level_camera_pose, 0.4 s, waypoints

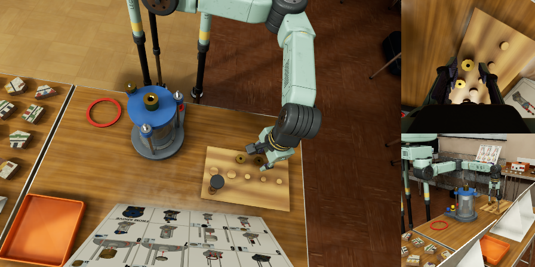R 240 650 226, 0 100 0, 26 0 -96, 46. Base. Camera 1457, 7 90 42, 100 -8 0
R560663307500600500526500404046 B500500500

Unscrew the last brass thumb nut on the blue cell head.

R559641307501600500481500402046
